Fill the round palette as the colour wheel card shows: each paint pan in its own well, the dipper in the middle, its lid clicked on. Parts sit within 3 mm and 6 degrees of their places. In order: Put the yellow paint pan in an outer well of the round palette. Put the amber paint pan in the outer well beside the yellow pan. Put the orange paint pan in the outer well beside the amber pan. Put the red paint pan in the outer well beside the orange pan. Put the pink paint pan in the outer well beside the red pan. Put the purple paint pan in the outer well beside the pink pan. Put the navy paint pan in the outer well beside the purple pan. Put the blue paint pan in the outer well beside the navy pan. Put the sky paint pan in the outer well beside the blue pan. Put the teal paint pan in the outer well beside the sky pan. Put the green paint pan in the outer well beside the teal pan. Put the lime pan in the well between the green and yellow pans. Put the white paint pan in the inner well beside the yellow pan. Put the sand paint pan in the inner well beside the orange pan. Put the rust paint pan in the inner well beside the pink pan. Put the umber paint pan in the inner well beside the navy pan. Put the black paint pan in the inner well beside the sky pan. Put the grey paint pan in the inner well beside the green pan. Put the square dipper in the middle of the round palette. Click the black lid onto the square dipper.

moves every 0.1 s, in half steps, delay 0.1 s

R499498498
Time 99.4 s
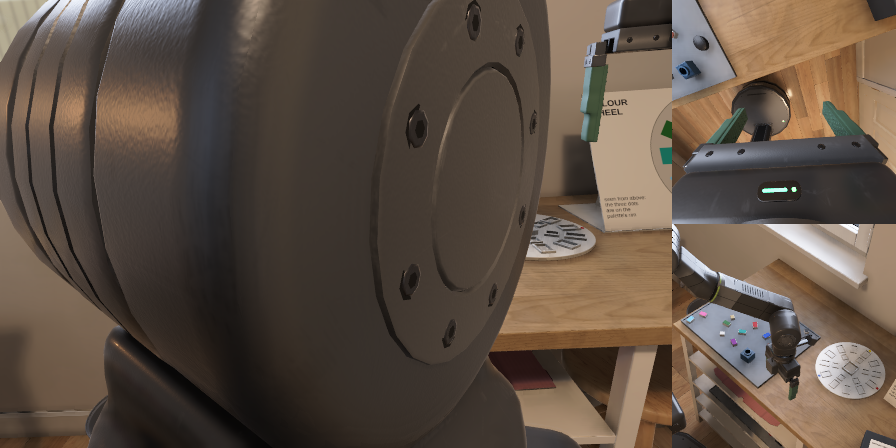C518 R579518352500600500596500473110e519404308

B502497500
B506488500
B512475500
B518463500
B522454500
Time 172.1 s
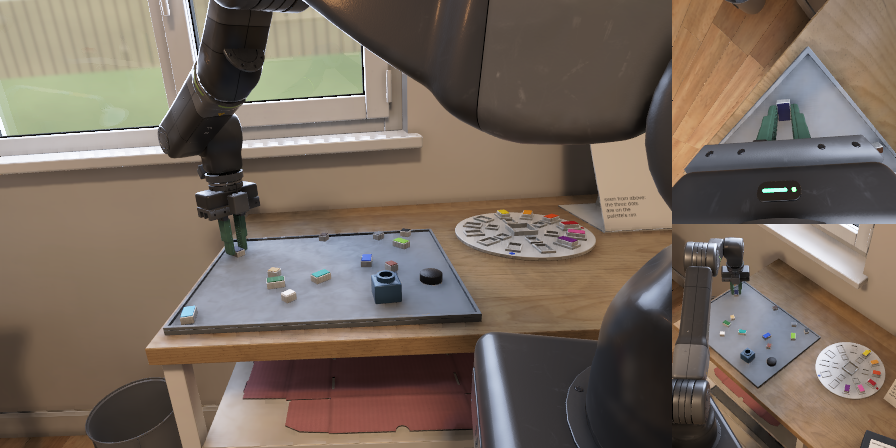C518 R444575434500600500568500573018e483467365

hold
R502498499500500500495
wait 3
R502482496
R508464497500502500500
R524448495500504500500
R544446492500508500500
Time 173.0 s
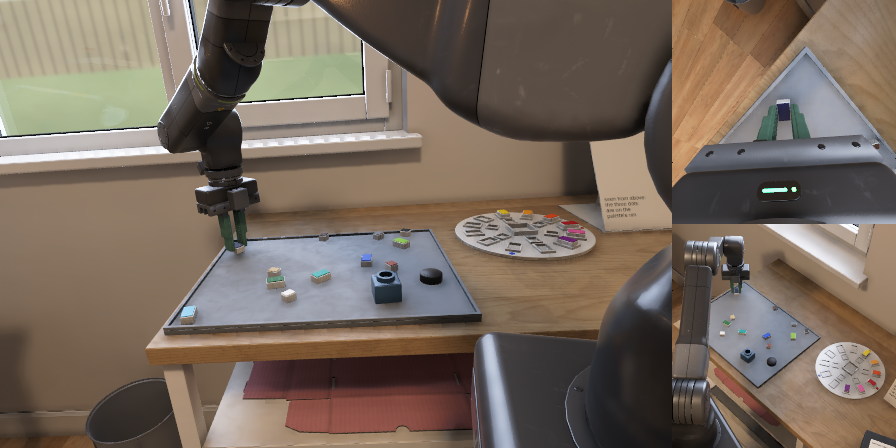C518 R444572434500600500569500573018e484465364

R569458488500512500500
R592478485500514500500
R615492483500518500500
R629496482500520500500
R634496481500522500500
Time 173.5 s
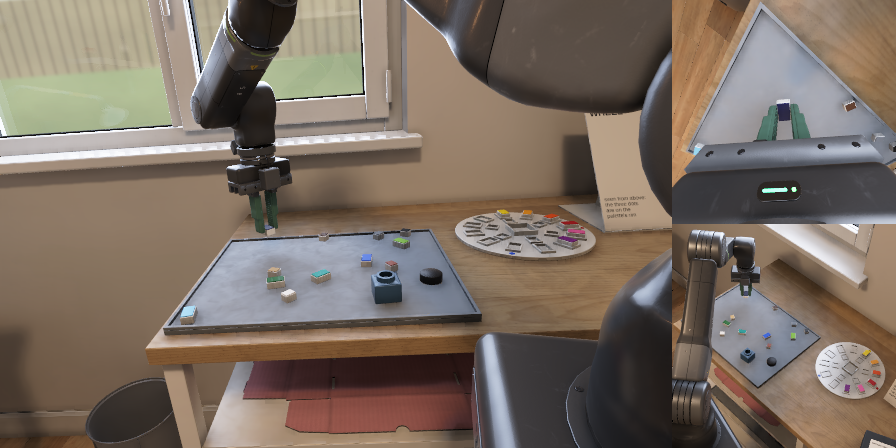C518 R464564431500600500577500564018e495449363

R632498482499522498500
R633498484500522497500
R635498485500522497500
R636496484500522500500
R637498481500522500500
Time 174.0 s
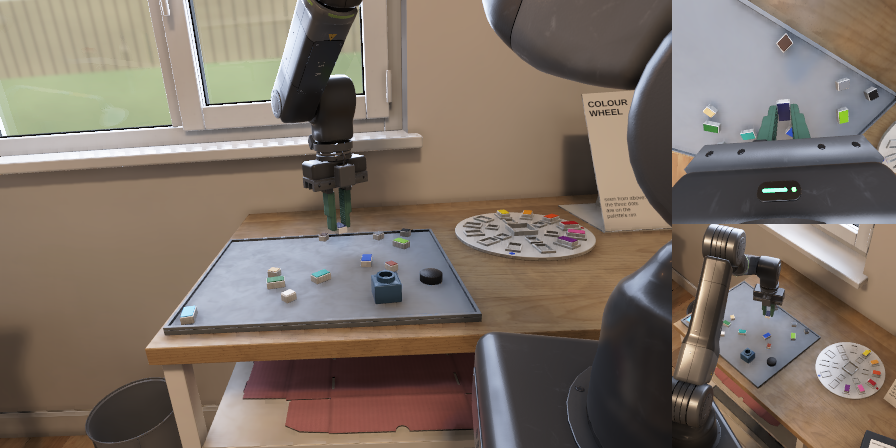C518 R500563427500600500588500547018e513437364

R637496481500522500500
R635496483500522500500
R635498483499522498500
R633498484500522497500
R635498483500522497500
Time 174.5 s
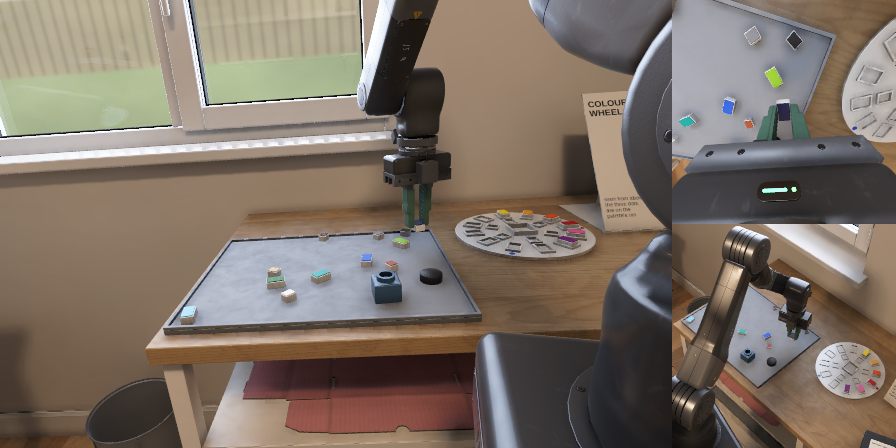C518 R536563422499600500596501529018e533431366

R637500481500522500500
R635502483500522500500
R629506482502522499500
R616514484500520497500
R599522488499516498500
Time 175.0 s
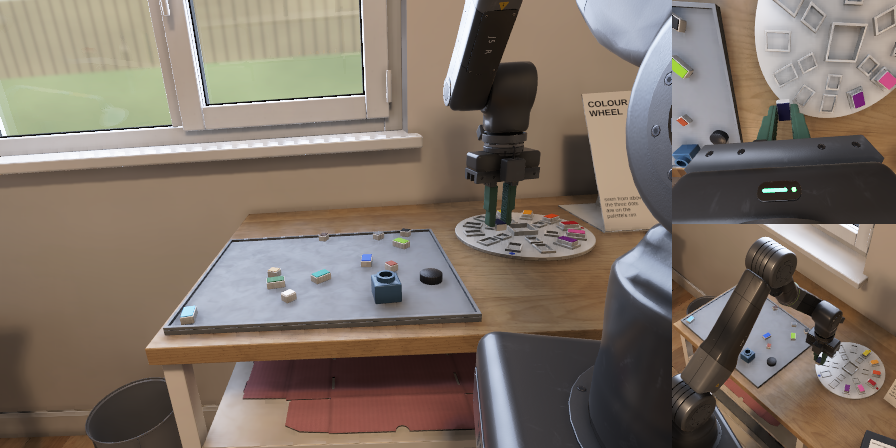C518 R571564418499600500600501508018e553430366

R573528490500512500500
R550530492502508499500
R525524496
R509516498
R500508500
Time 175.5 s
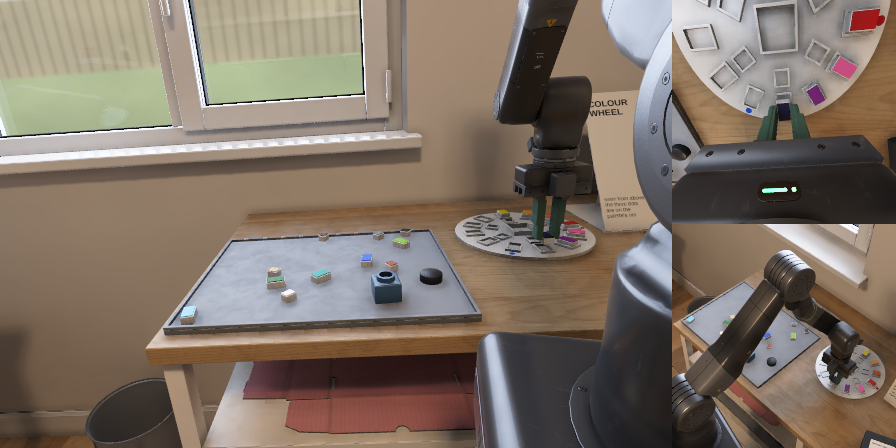C518 R589571416500600500600500499018e564435370

R499502498500502500500
hold
R499498498500500500500
hold
hold
R499500498
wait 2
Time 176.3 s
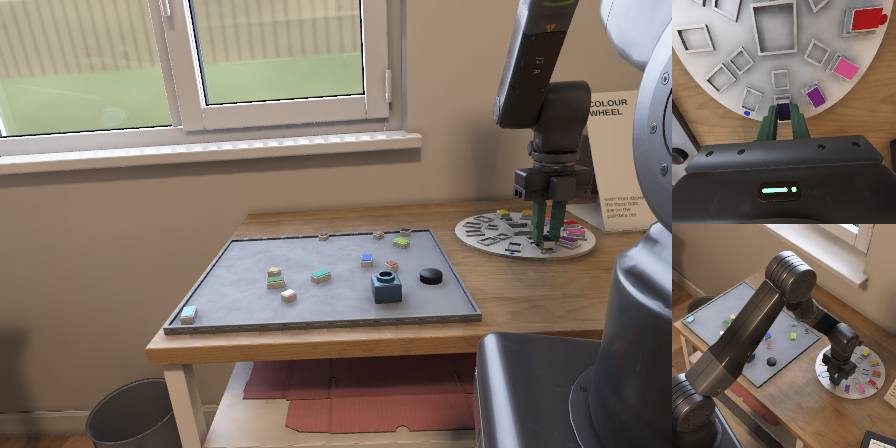C518 R589572416500600500600500498018e565436371

R499498498
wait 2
R499504498
R498508501
R498512501
R500510500
hold
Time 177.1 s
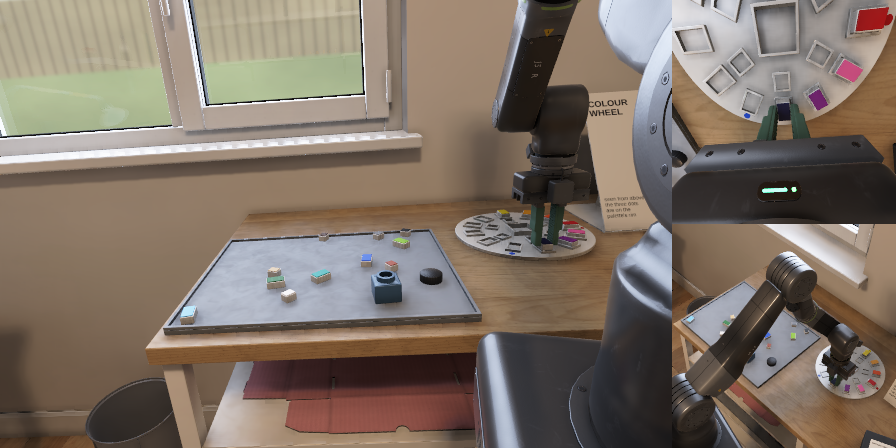C518 R589574416500600500600500498018e564437372

hold
R500500497500500500514
R500500497500500500508
hold
hold
hold
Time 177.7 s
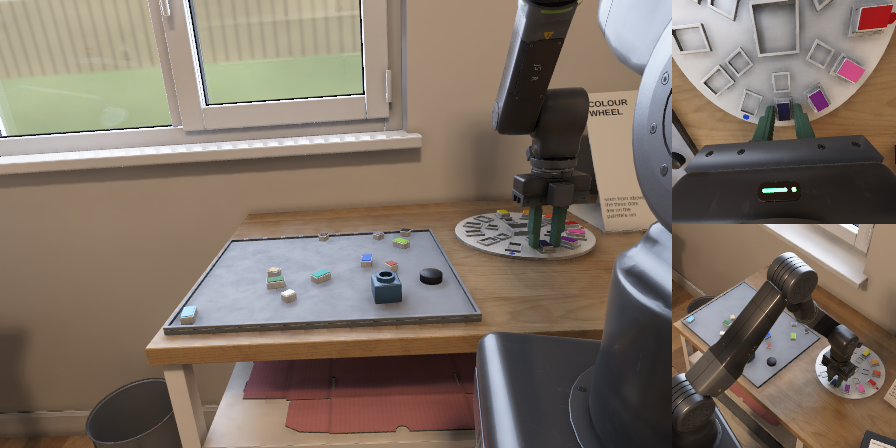C518 R589575416500600500600500498026e565438372

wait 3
R497480500500500500507
R492458499
R470440497500502500500
R446438496
R414456495500504500500
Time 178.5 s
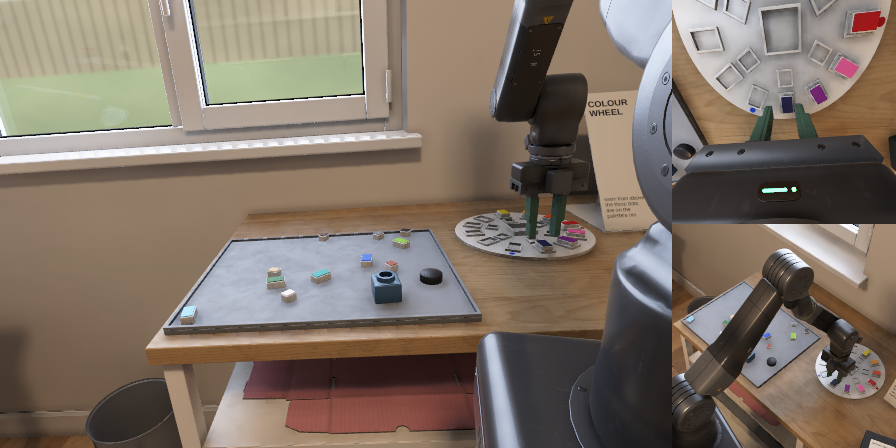C518 R586568416500600500600500497033e562433368

R390480494500506500500
R374494493500506500500
R370498491500506500500
R368498492501506502500
R368498492501506502500
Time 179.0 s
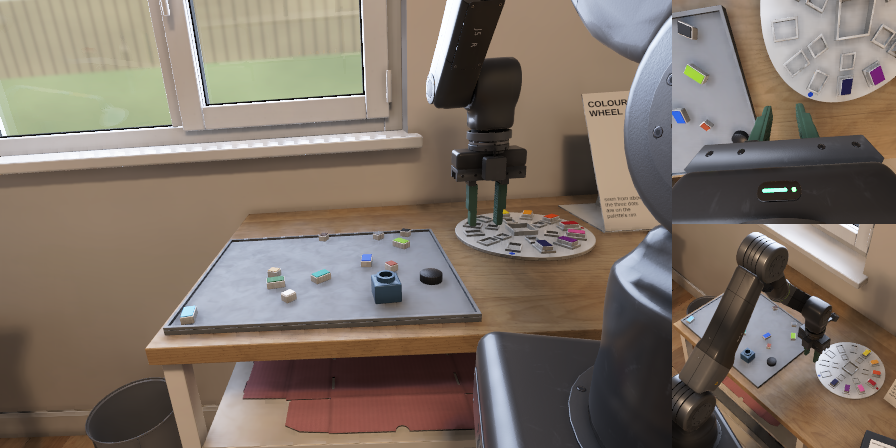C518 R557562415501600500600499493033e544427363

R370502494501506502500
R371506493498506501500
R377516493498506501500
R387524493
R411528495501504502500
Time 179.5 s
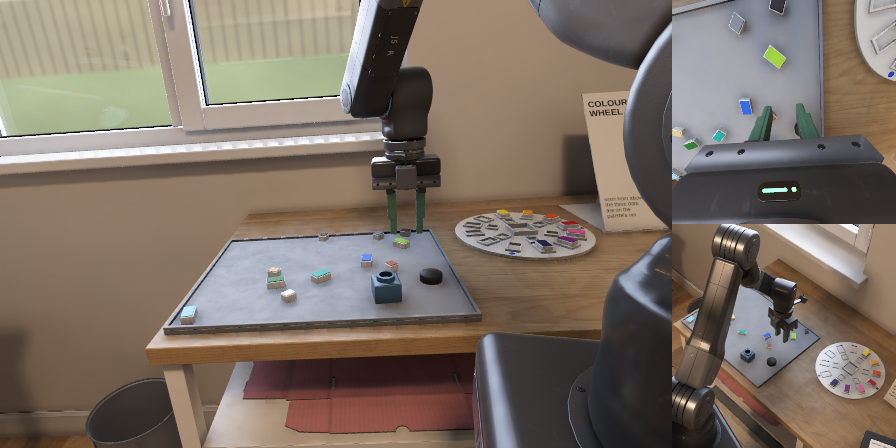C518 R523563414501600500599499487033e524429361

R438528494
R468522497
R489516498
hold
hold
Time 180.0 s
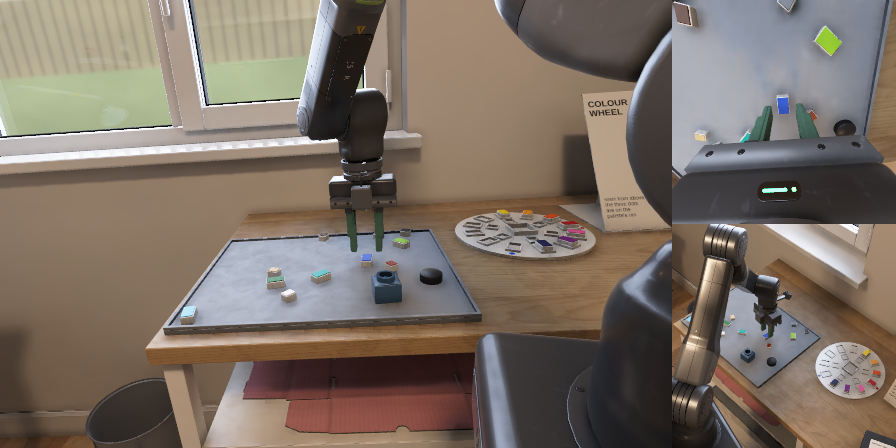C518 R508570413501600500599499485033e514434362

hold
hold
hold
R503498498
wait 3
R502510499500502500500
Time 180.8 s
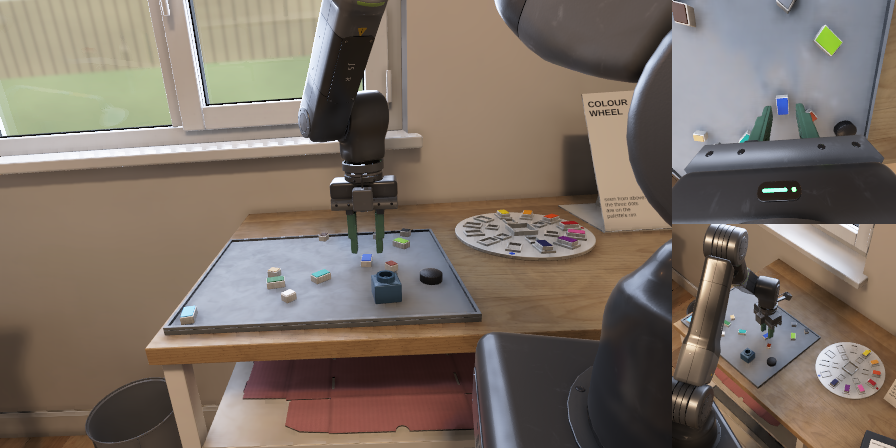C518 R508570413500600500599500485033e515434362

R500520500
R500520500500502500500
R500514500
hold
hold
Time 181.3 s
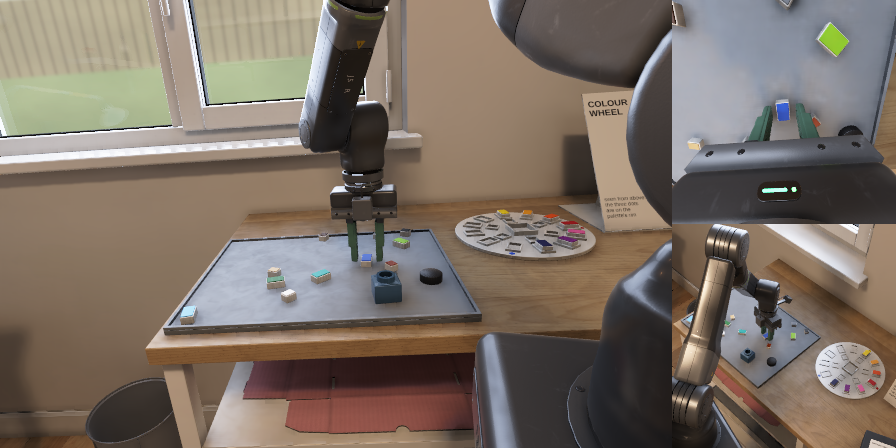C518 R508575413501600500599500484033e514437364

R502498499501500502481
hold
hold
R500498497
hold
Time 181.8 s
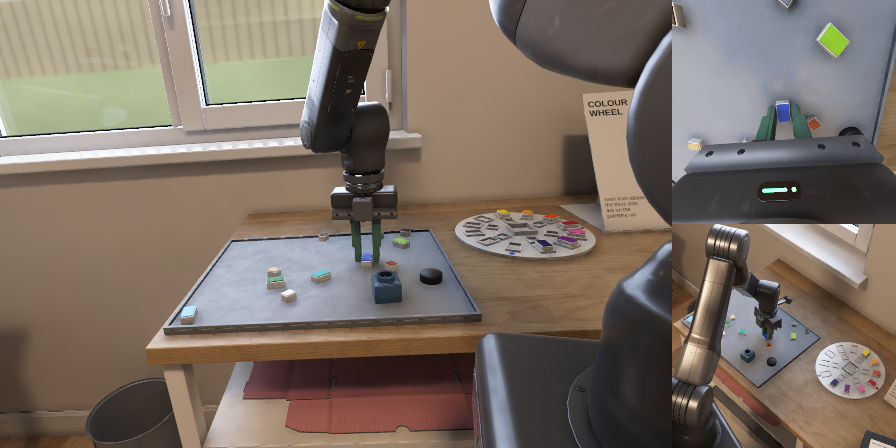C518 R508575414500600500599500484019e514437365

hold
hold
R502498499500500500495
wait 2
R503482498
R509462498500502500500
R531448501500506500500
R558446504500510500500
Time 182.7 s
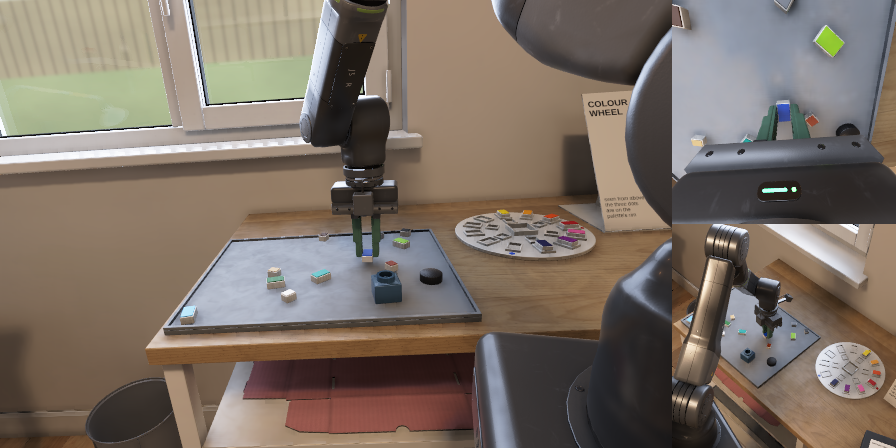C518 R510570414500600500599500483018e517433362

R590462506500514500500
R614480508500518500500
R631494511500520500500
R636498510499520498500
R636502510500522497500
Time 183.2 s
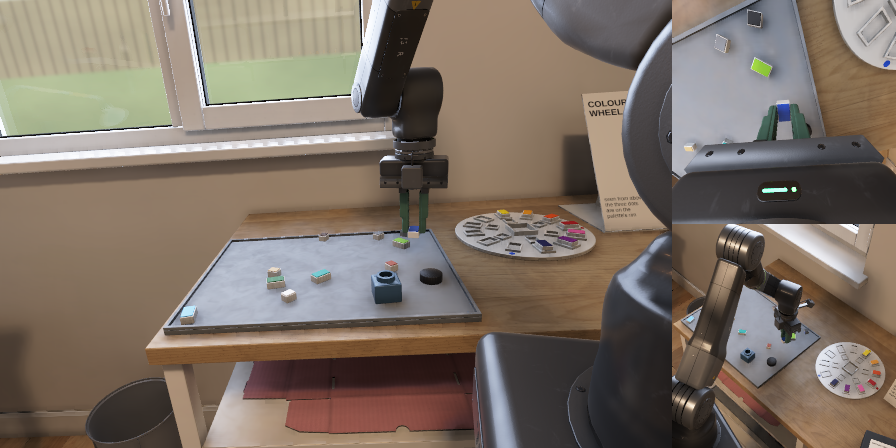C518 R533563416499600500595501470018e531429363

R633506509502522499500
R628514510502520499500
R621522511499518498500
R596528507499514498500
R568530503502510499500
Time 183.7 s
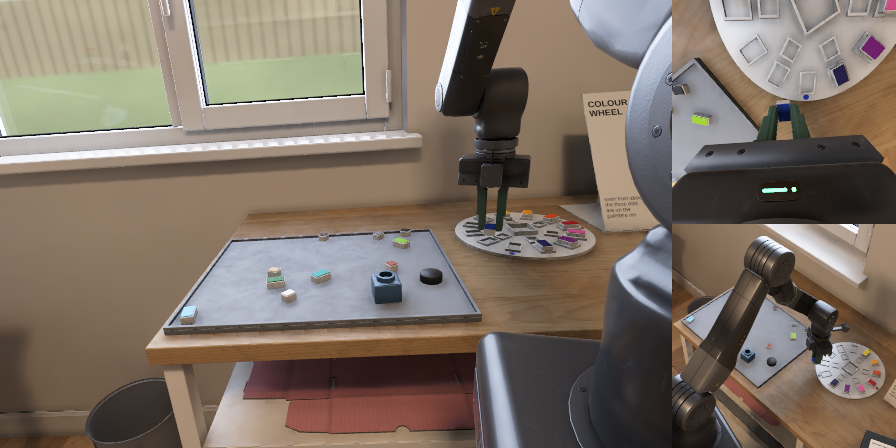C518 R568566419500600500588500453018e551432368

R535524503502506499500
R513518500
R502510499
hold
hold
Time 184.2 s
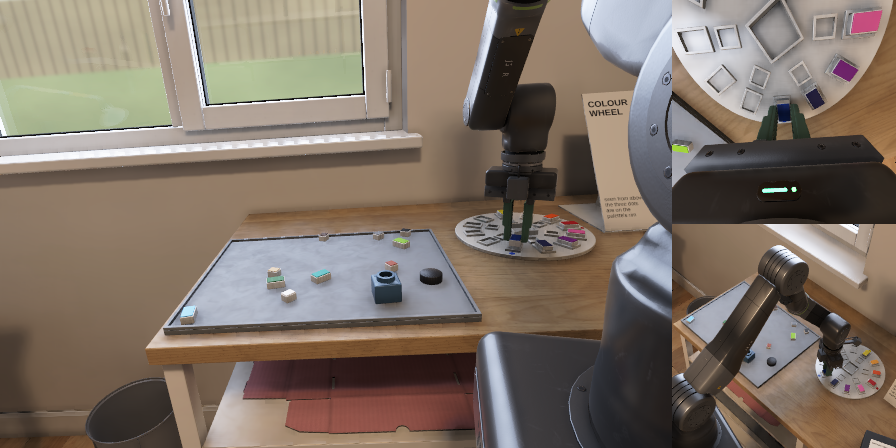C518 R578572419500600500586500448018e557437372

hold
hold
hold
R497498500
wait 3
R500504500
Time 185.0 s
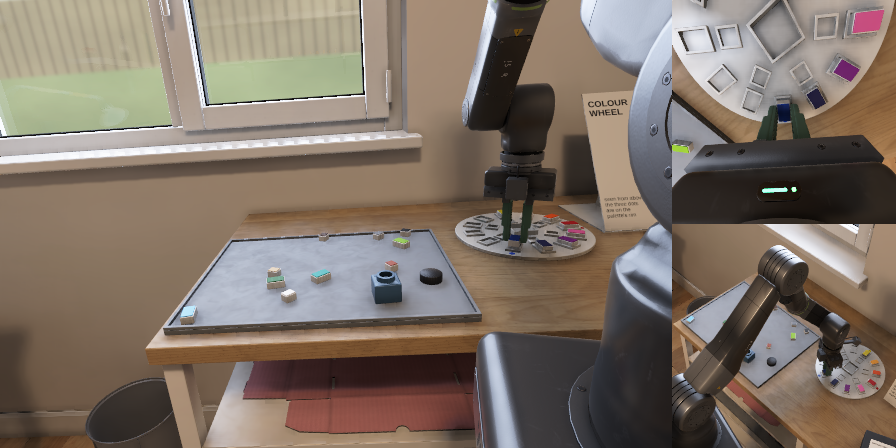C518 R577572420500600500586500449018e557437372

R500508500
R500510500
R499508498
hold
hold
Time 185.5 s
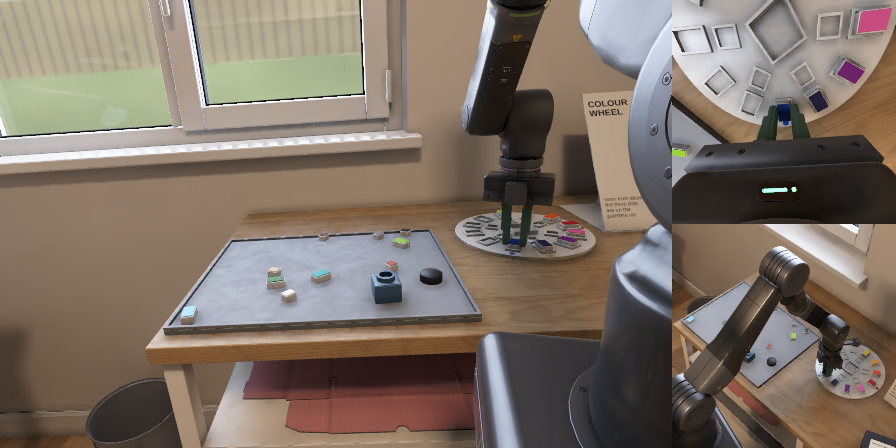C518 R577575420500600500586500448018e557438373

hold
R502500499500502500514
R502500499500502500508
hold
hold
R499498498
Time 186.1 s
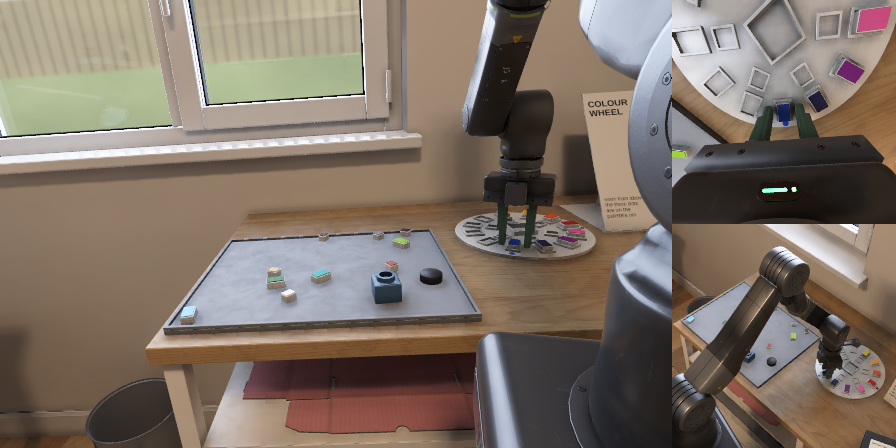C518 R577575420500600500585500448031e557438373

hold
hold
hold
R498484497500498500507
R494470495
R478456491500498500500
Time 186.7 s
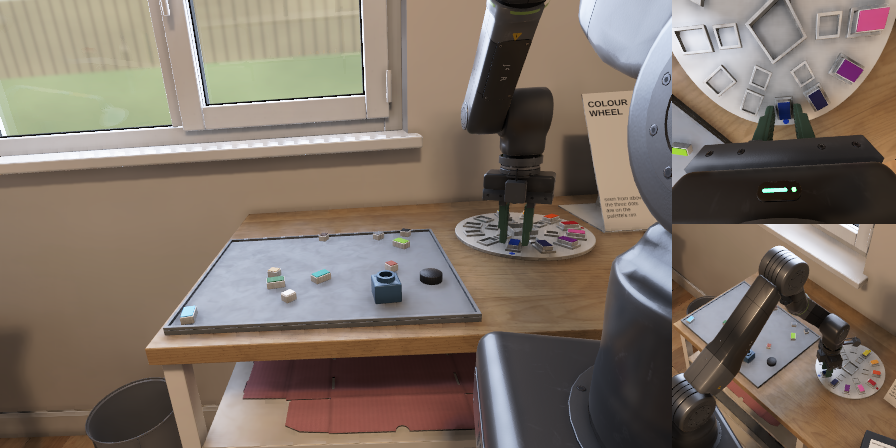C518 R577573420500600500586500448028e557438373

R461454485500494500500
R435466477500490500500
R413484468500488500500
R394494463500484500500
R381496460501482502500
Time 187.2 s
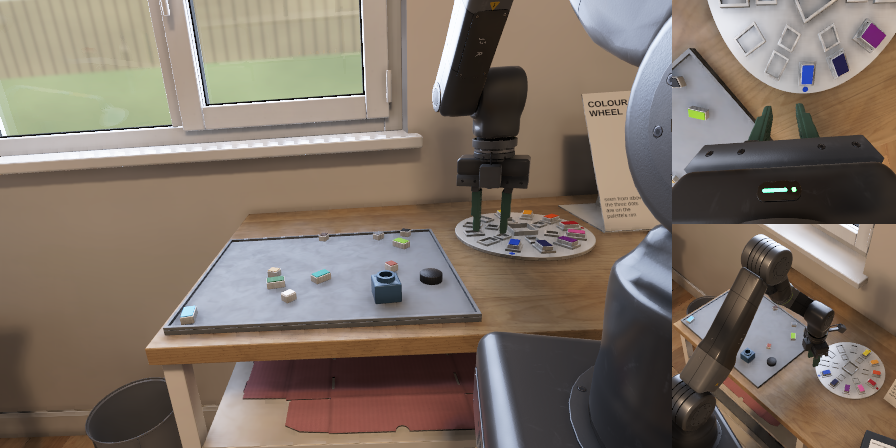C518 R561565414501600500589499455033e548429366

R376498456501482502500
R373498456500480500500
R373500456500480500500
R375500455498482501500
R376500456498482501500
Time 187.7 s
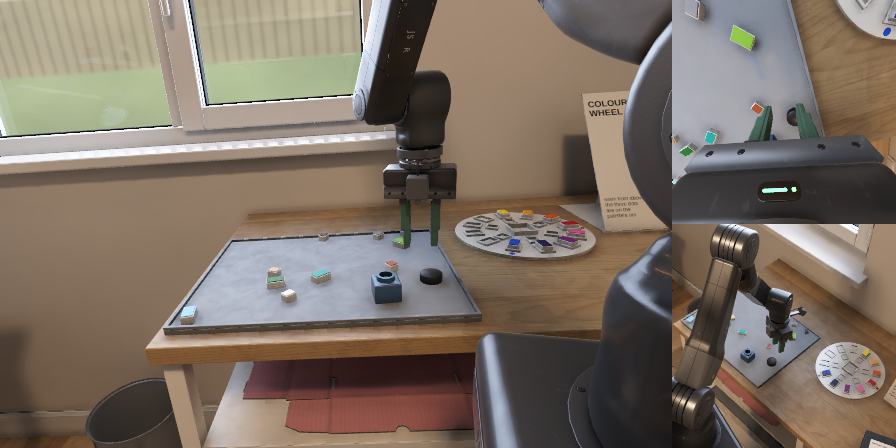C518 R527565403501600501596499472033e528426358

R374498457500480503500
R374500457500480503500
R374500457501482502500
R374502457500482500500
R374500457498480501500
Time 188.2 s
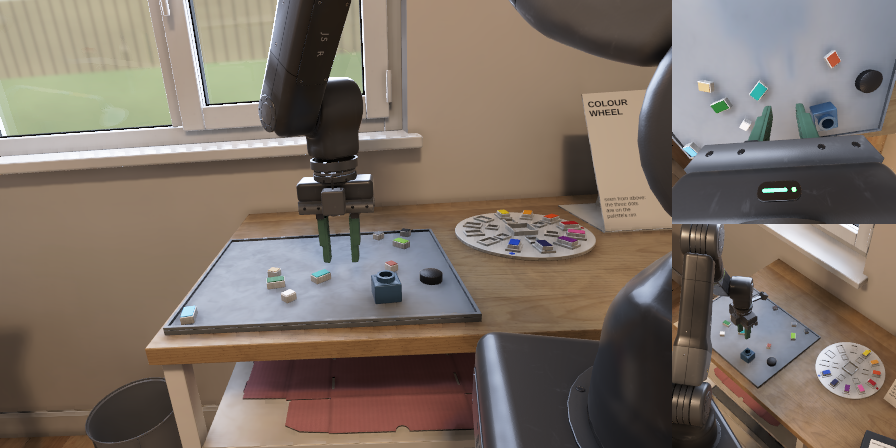C518 R493565393501600501599499489033e508426349

R376500456498480501500
R376500456500482503500
R377500458500482503500
R381502460500482500500
R392508464500484500500
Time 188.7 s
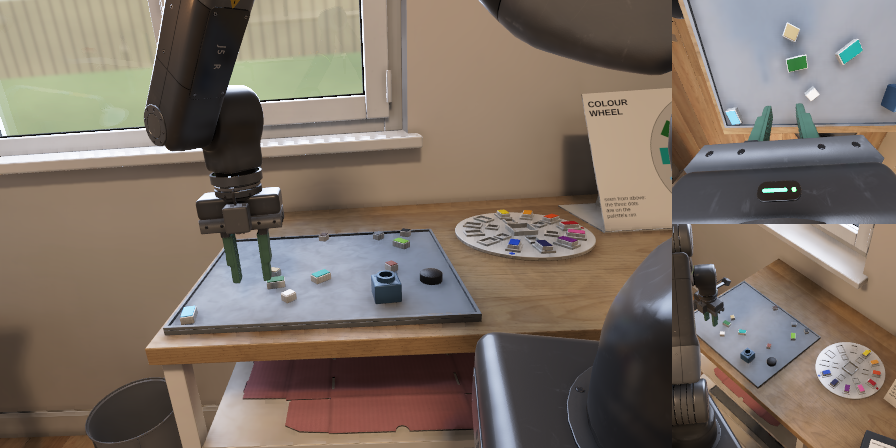C518 R460566382501600500600499506033e491430339

R410514468500486503500
R433516475500488503500
R455518484
R477514493500496500500
R492510496
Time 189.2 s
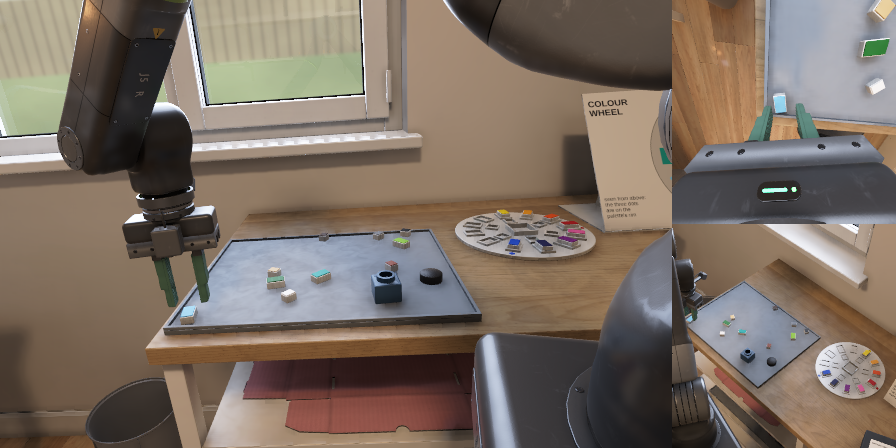C518 R441570375501600500599499516033e479437333

R499504498
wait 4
R503498500
R506498501
hold
hold
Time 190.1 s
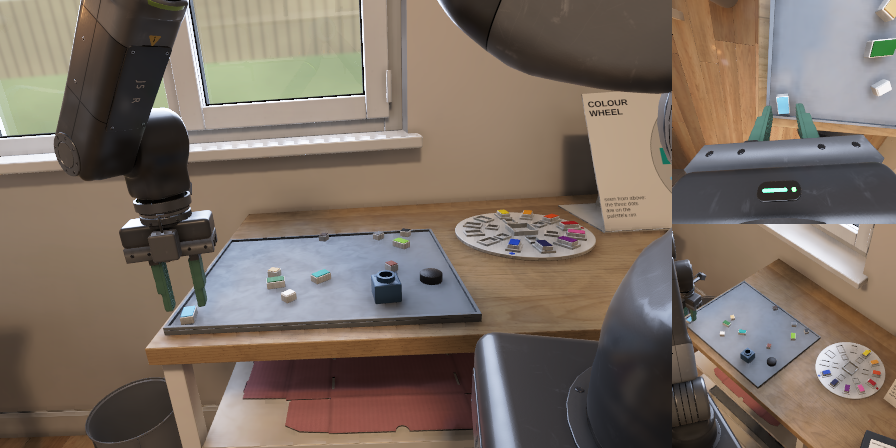C518 R441571375501600500599499517033e478438333

R500500500
hold
R500504500
R500512503
R498520504
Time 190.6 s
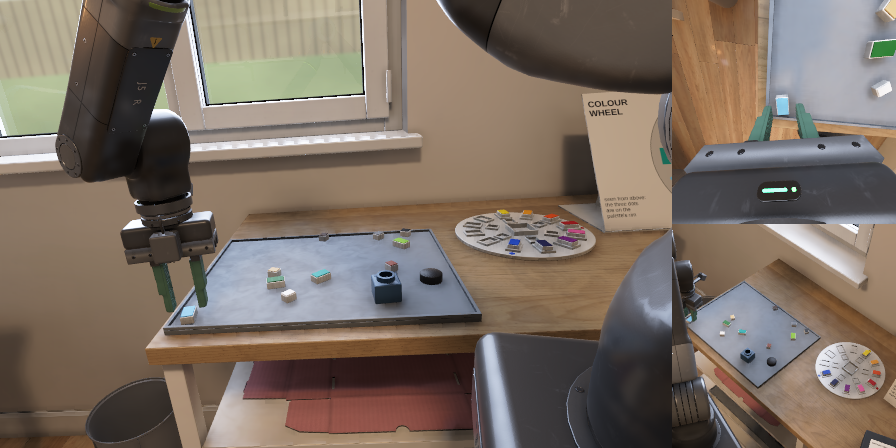C518 R440572375501600500599499517033e477439333

R498518501
R500510500
R502504499
hold
hold
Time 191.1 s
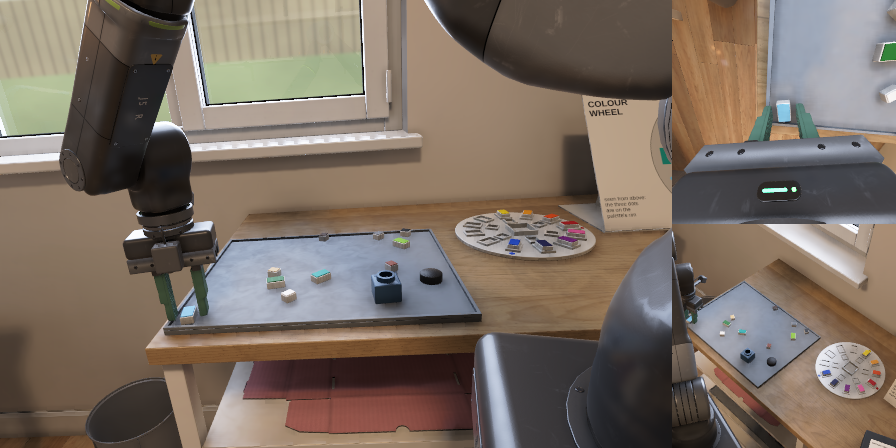C518 R440575376501600500599499517033e476441334

R500498500500500500481
hold
hold
hold
hold
hold
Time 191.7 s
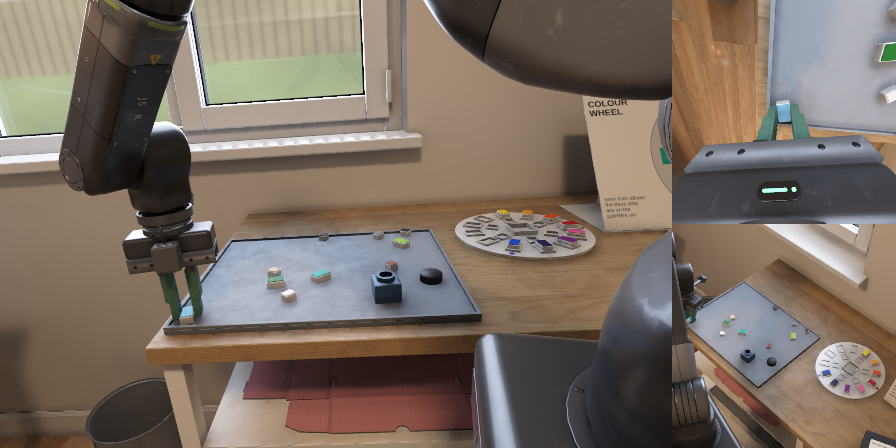C518 R440575376501600500599499517018e476442335

R502498499501500502495
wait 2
R502500499
hold
R503490500
R506474501
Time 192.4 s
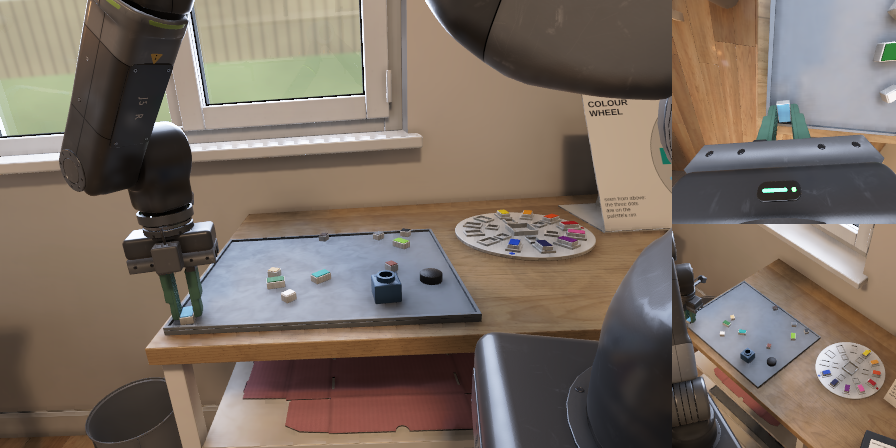C518 R440575376500600501599500517018e476441334

R514458505498502501500
R530446510500508500500
R550452520500514500500
R573470530500520500500
R595490538499526498500
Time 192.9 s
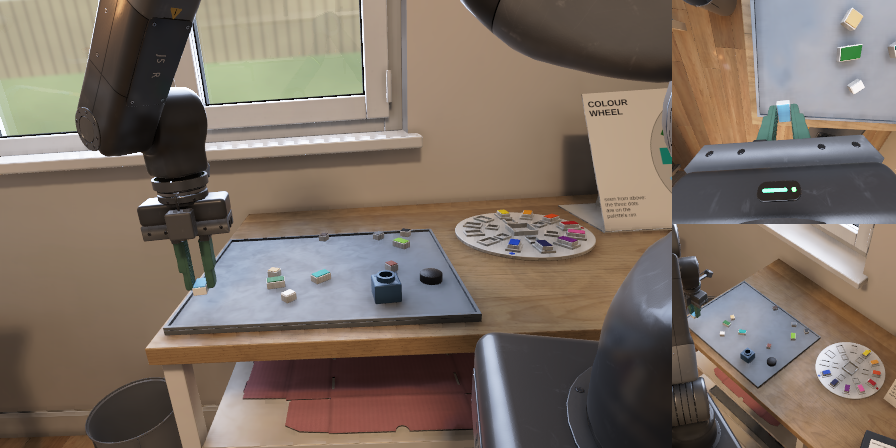C518 R448564379500600501600500510018e483434334

R608496543499530498500
R616498547500532500500
R619498547500532500500
R620498549502532499500
R620498549502532499500
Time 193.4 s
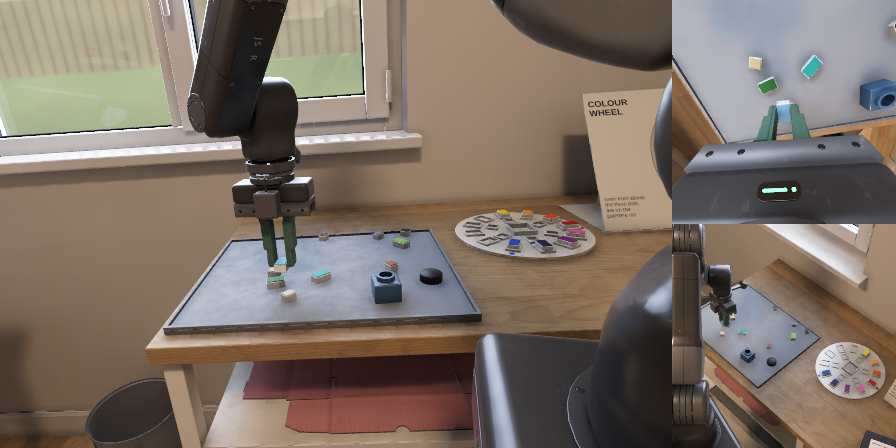C518 R477564391500600500598500482018e497428343

R620496549502534499500
R620496549500534500500
R619498550500532500500
R619500550502532499500
R618500549500532497500
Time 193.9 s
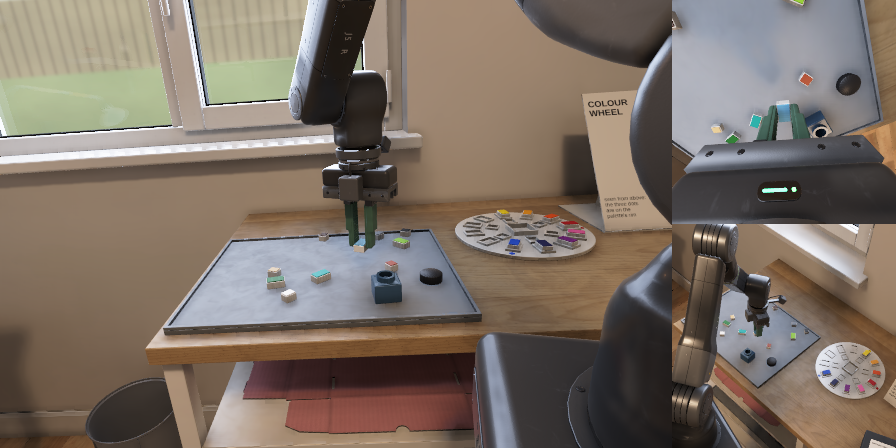C518 R509563404499600500588501453018e515427354

R616498547500532497500
R618498549502532499500
R618496549502534499500
R619498547500534500500
R618502546500532500500
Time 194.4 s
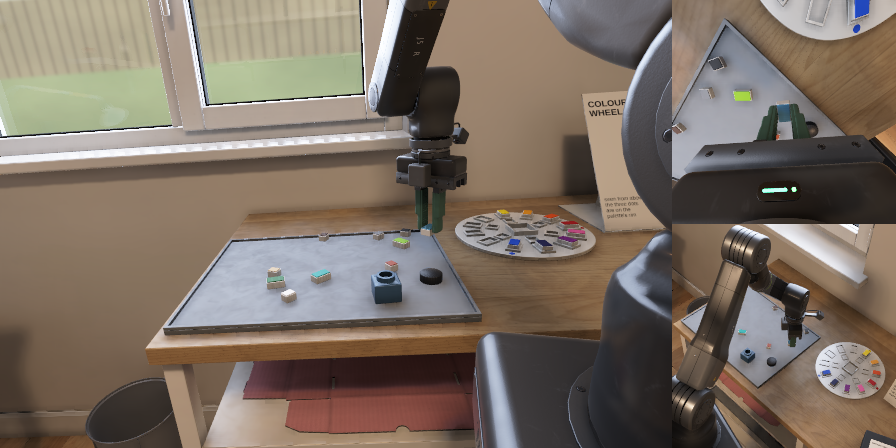C518 R540563418500600500570500428018e533429363

R611510544502530499500
R596520537502526499500
R575526529502522499500
R555530519502516499500
R534528512502510499500
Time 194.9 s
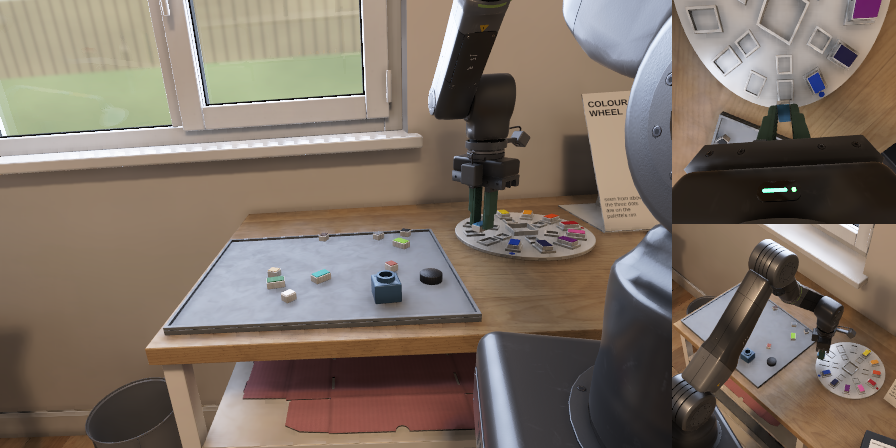C518 R566568428500600500550500414018e549436372

R515522503
R504512499
hold
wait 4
R499498498
R498498497
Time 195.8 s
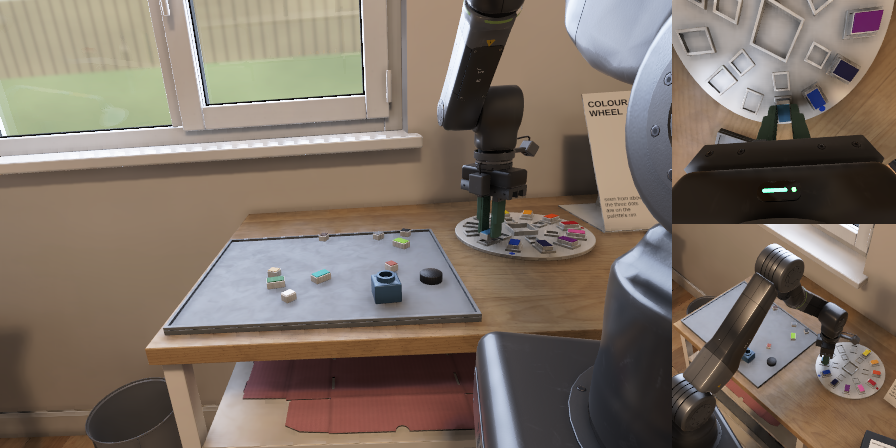C518 R569572429500600501548500412018e551440375

hold
hold
hold
R502504499
R502508499
R502510499
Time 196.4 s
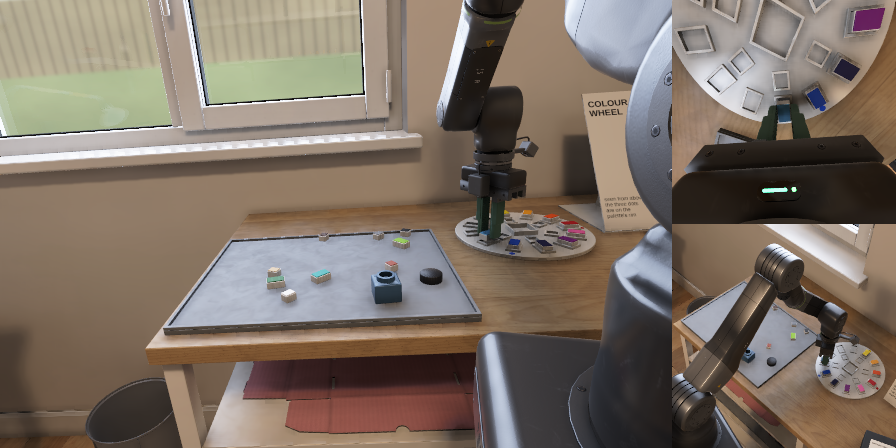C518 R569573428500600501548500412018e551440375

R500508500
R499506498
hold
hold
hold
R500498497500500500514
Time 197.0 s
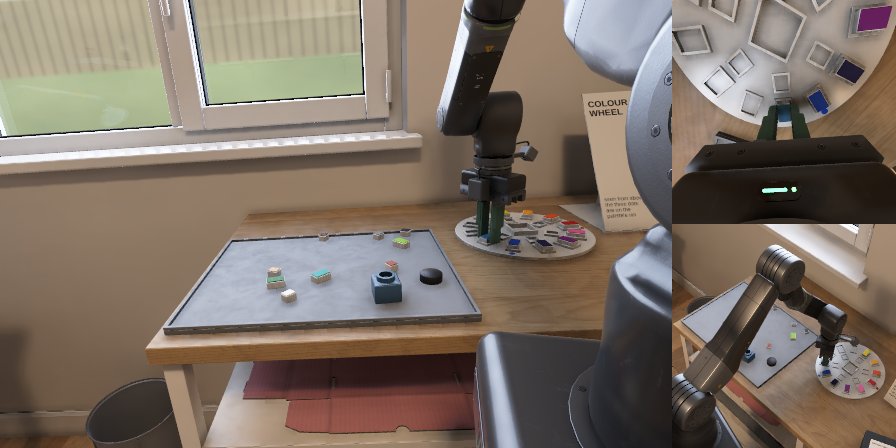C518 R569575429501600501548500412018e551441376

R500498497498500501508
hold
hold
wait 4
R499484498502500499507
R494468495
